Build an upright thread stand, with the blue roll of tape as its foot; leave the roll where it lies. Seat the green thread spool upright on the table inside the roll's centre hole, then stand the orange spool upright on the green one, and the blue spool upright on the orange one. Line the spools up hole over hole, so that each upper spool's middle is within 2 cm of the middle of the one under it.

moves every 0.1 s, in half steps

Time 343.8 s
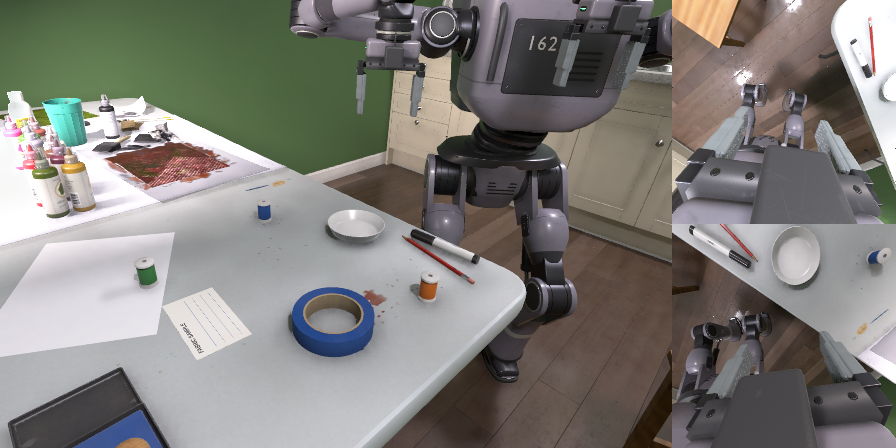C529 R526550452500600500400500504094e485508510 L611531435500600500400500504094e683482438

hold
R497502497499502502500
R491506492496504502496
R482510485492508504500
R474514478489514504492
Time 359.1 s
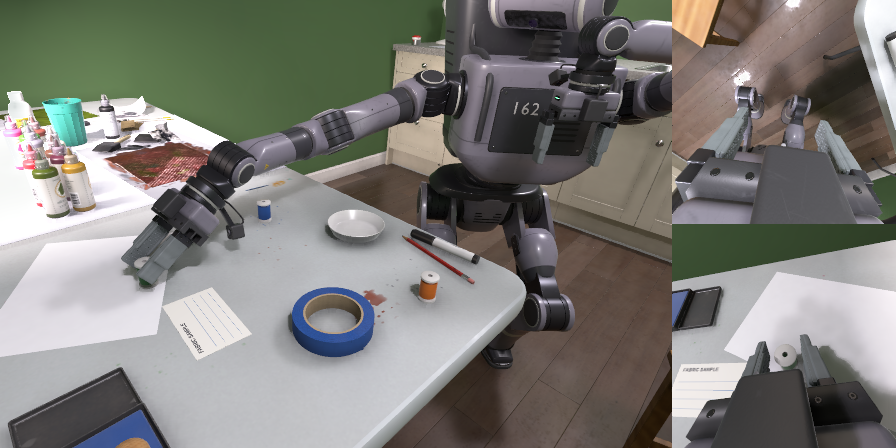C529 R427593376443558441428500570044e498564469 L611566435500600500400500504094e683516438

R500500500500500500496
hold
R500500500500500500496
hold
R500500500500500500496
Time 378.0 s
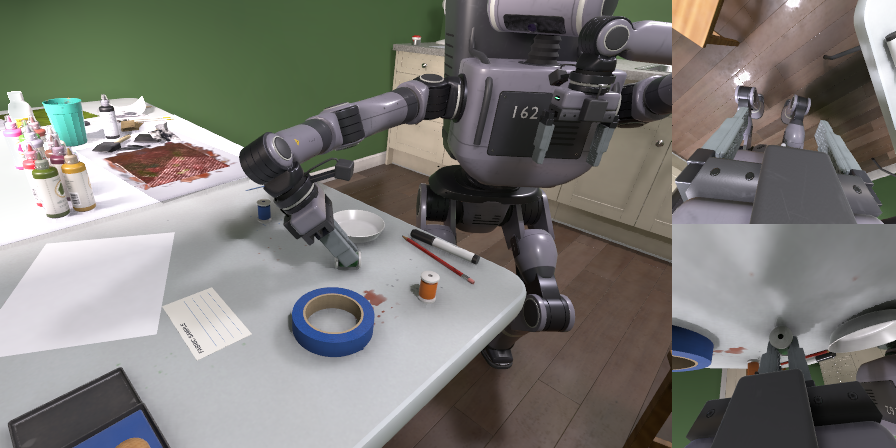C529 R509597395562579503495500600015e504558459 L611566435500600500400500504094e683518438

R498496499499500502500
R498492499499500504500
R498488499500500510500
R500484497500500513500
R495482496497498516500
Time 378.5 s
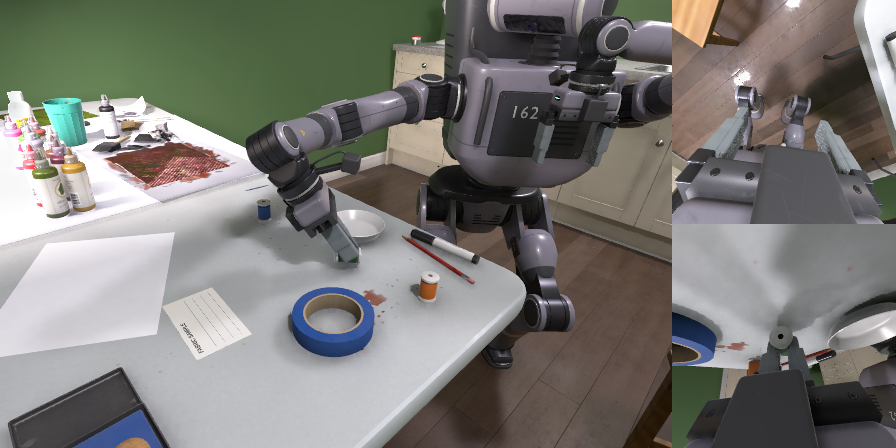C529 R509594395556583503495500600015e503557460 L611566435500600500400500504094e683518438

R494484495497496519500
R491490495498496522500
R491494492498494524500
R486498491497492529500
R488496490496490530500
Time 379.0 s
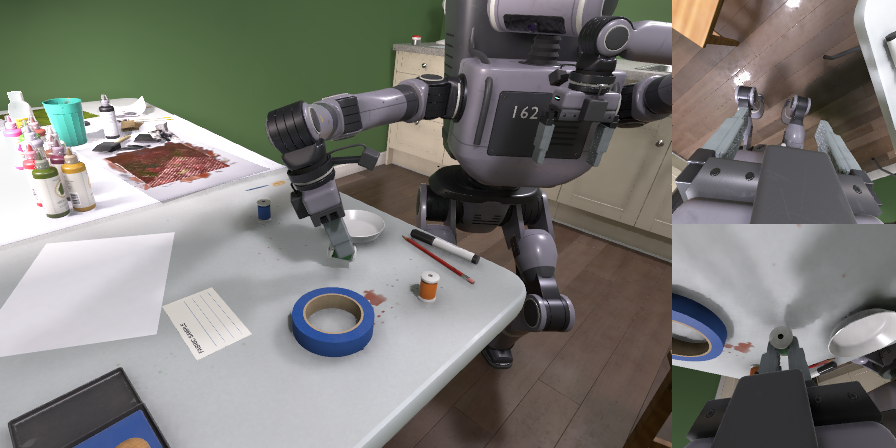C529 R506592393535594503489501599015e503554460 L611566435500600500400500504094e683518438

R486496491496490530500
R485494490496490530500
R485496490496490530500
R485494490494490532500
R485496490494490532500
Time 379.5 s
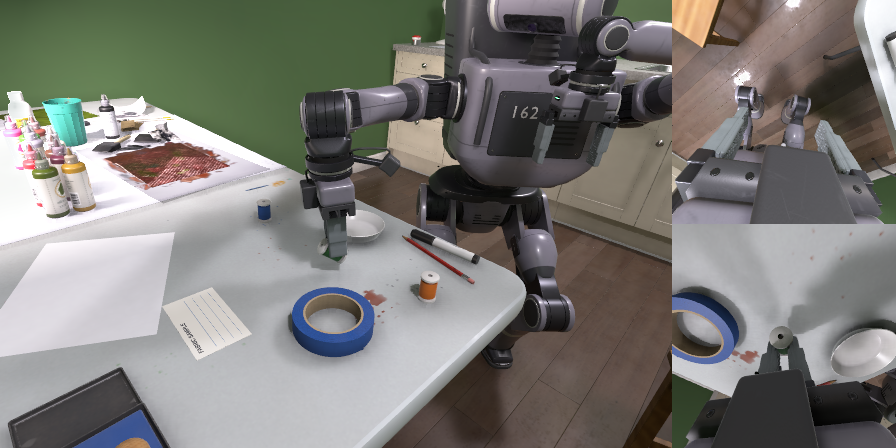C529 R502591390507600501480501598015e503551460 L611566435500600500400500504094e683518438

R485498490494490529500
R486500488493488528500
R483502489490488528500
R482502487490488528500
R481504489490486528500
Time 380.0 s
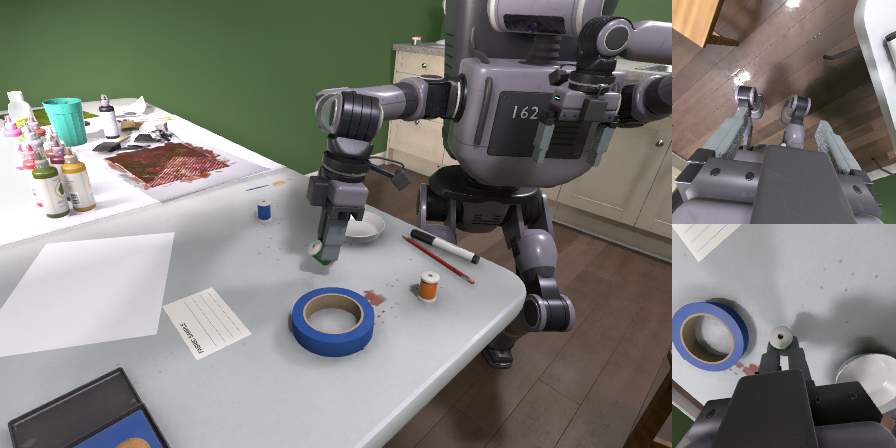C529 R498591387482598493469501595015e502550462 L611566435500600500400500504094e683518438

R482502487490486528500
R485502487488486527500
R486502486490486525500
R485504487491488526500
R485504487490488528500
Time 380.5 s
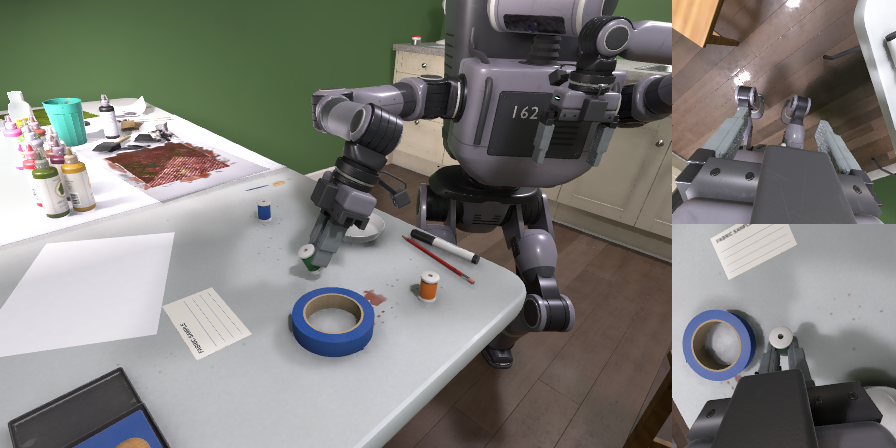C529 R493592384460589480457501590015e500551464 L611566435500600500400500504094e683518438

R485504487488486527500
R483508489487486525500
R485512490485486524500
R488512490485486524500
R489508491485488521500
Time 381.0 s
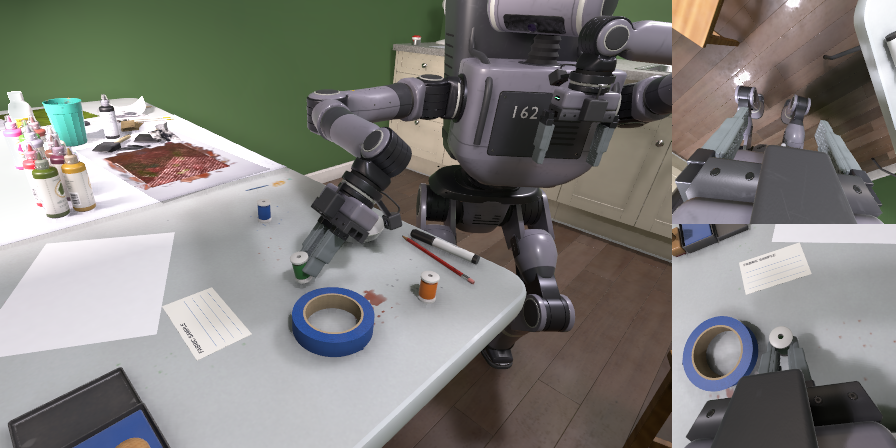C529 R490594381444574463446501584015e497553469 L611566435500600500400500504094e683518438

R491508492487490518500
R489506494490490515500
R492506494491492514500
R495504496493494512500
R497504497495496509500
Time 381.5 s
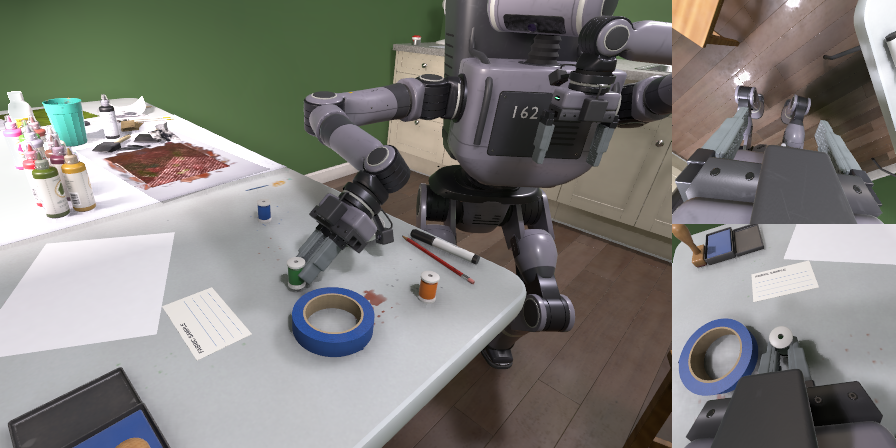C529 R488596379438563453440500580015e495555472 L611566435500600500400500504094e683518438

R497502497496496505500
hold
hold
hold
R500504500
R500506500
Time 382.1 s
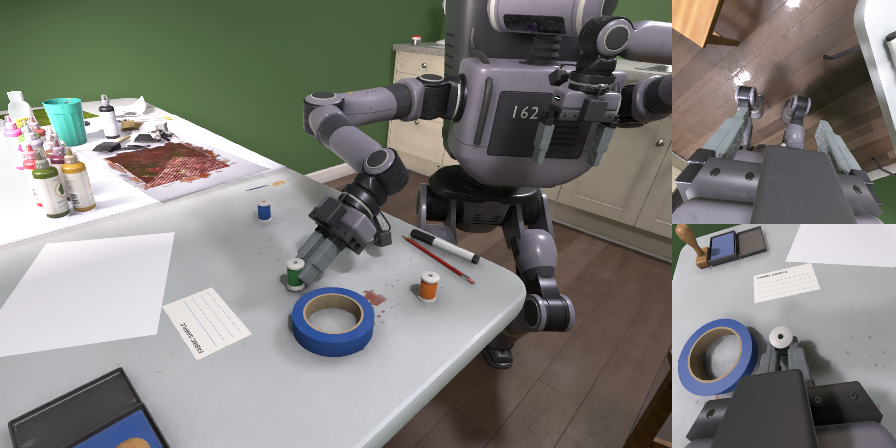C529 R487596379438562452439500579015e494556472 L611566435500600500400500504094e683518438

R500508500
R500506500
R500506500
hold
hold
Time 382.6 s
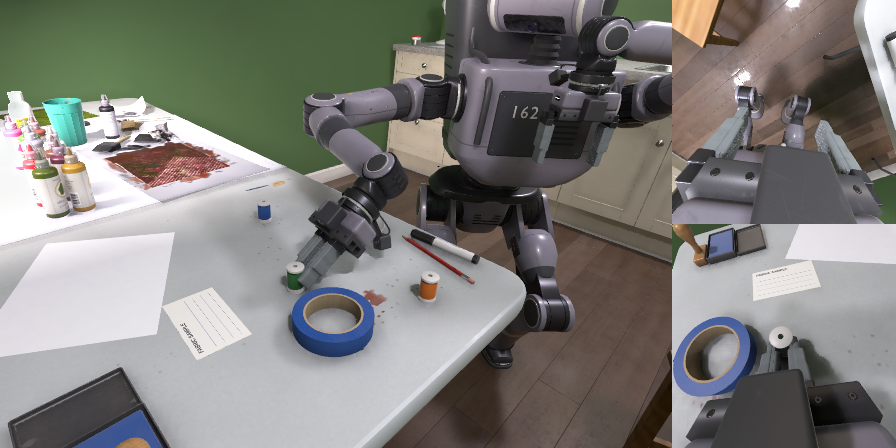C529 R487598379438562452439500579015e495556472 L611566435500600500400500504094e683518438

R500502500500500500514
R500502500500500500505
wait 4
R500498500500500500511
hold
hold
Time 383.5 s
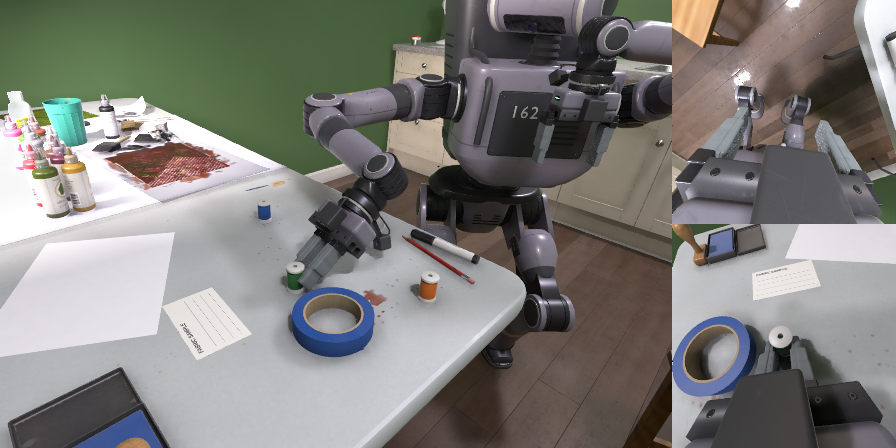C529 R487598379438562452439500579020e495556472 L611566435500600500400500504094e683518438

R500500500
hold
hold
R500500500500500500513
hold
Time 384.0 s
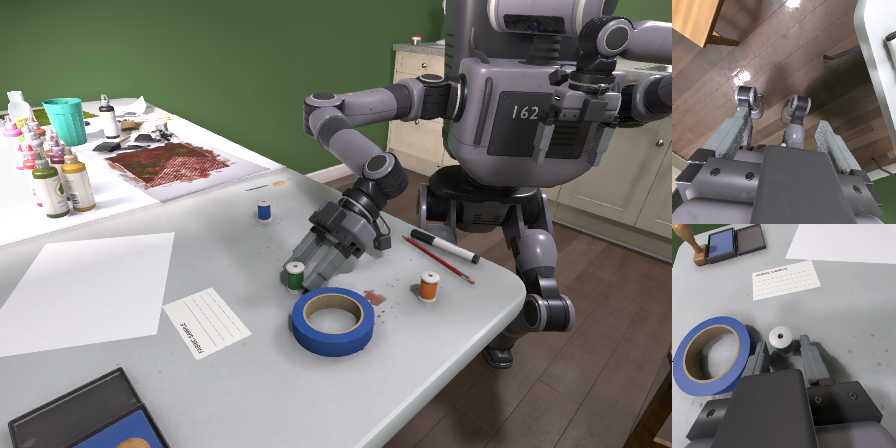C529 R487598379438562452439500579044e495556472 L611566435500600500400500504094e683518438

hold
hold
R500500500503498497500
R498500499505494494500
R495498496509490492500
R494500495512486489500
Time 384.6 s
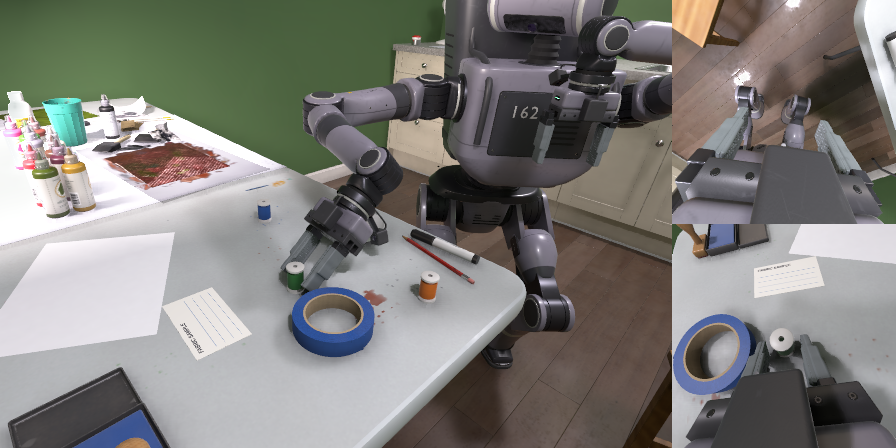C529 R487598378444567452435499576044e494556473 L611566435500600500400500504094e683518438

R494498495513484485500
R494496495514484483500
R497498495516484484500
R498502493517482486503
R498504493517482486500
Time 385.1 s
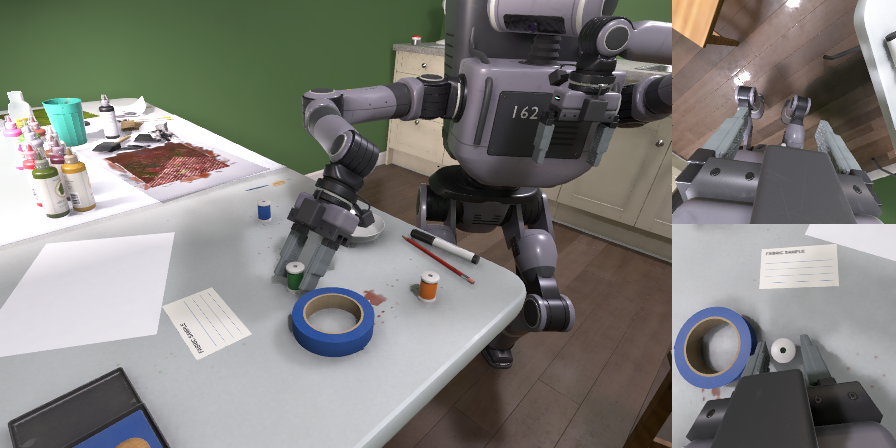C529 R486598377461580455424500565044e494554473 L611566435500600500400500504094e683518438

R497504495517484486500
R498506496517484486500
R498508496516484487497
R497506497512488492500
R498502499507492495500
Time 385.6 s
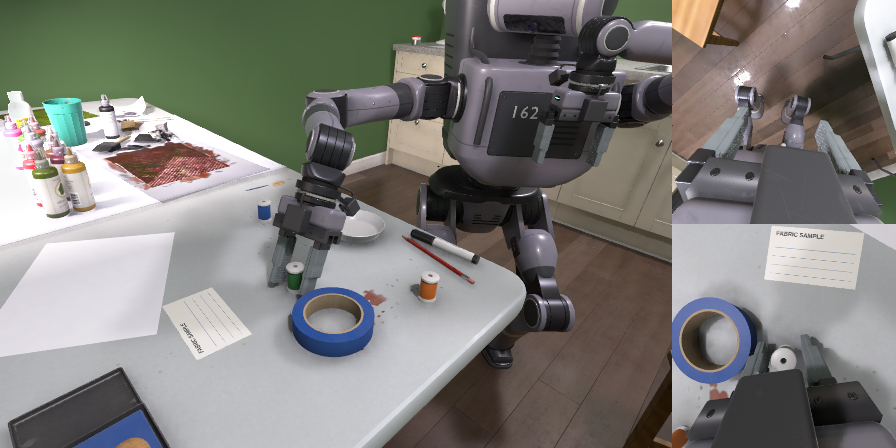C529 R485599376476589462416500554043e496553469 L611566435500600500400500504094e683518438

R500500500504496498500
hold
hold
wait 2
R502502501500500500495
R502504501500500500489
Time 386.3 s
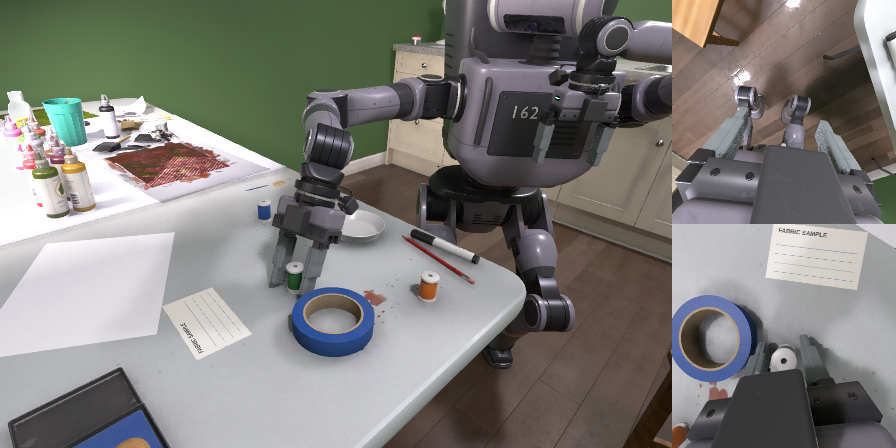C529 R485599376477590463415500553043e497553469 L611566435500600500400500504094e683518438

hold
hold
hold
R499500502500500500495
hold
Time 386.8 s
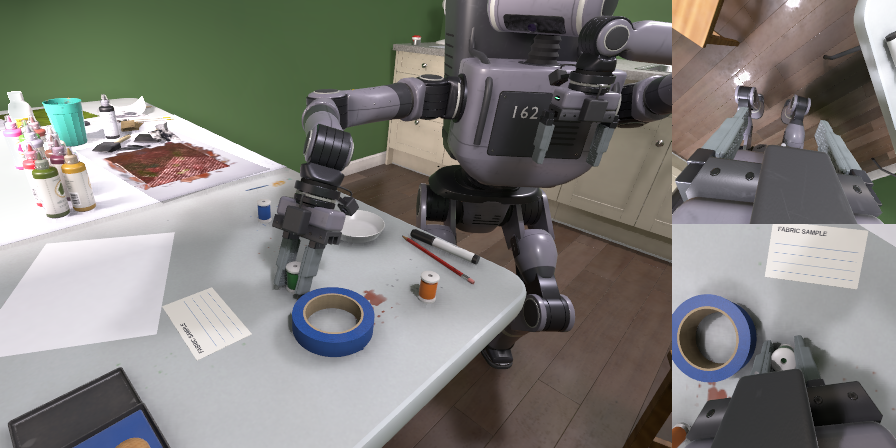C529 R485600376477590463415500553029e496553469 L611566435500600500400500504094e683518438

R500500500500500500496
R500500500500500500490
R500500500500500500490
R500500500500500500490
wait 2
R500498500
R500496500
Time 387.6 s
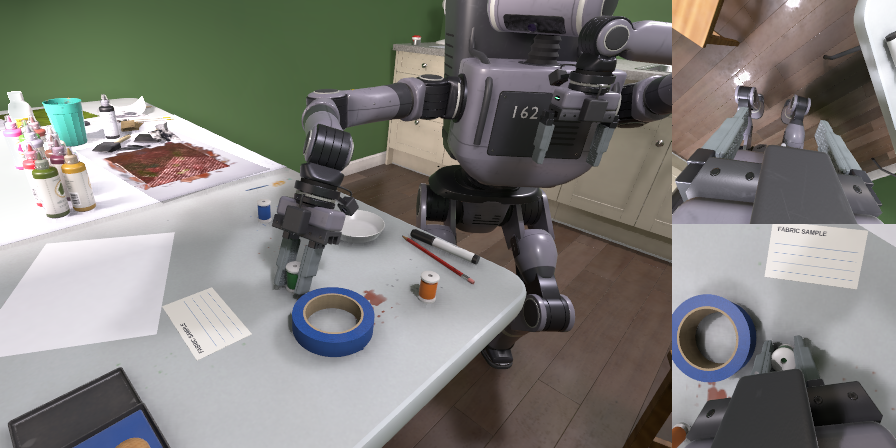C529 R485599376477590463415500553028e496553469 L611566435500600500400500504094e683518438

R500492500
R501490498
R501492498
R501494498
R500494500
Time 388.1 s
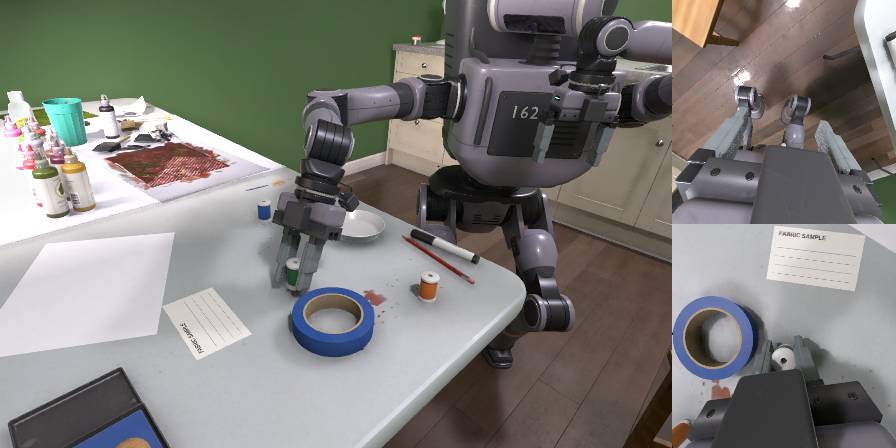C529 R485598376477590463415500553028e497553469 L611566435500600500400500504094e683518438

hold
hold
hold
R500494500
R500488500
R500480500
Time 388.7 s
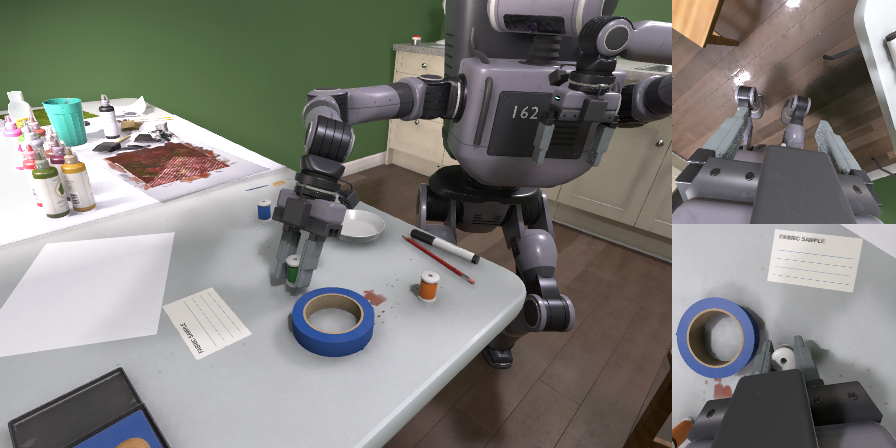C529 R485596376477590463415500553028e497552469 L611566435500600500400500504094e683518438

R500474500
R503470497
R506472492
R515480482
R523490472
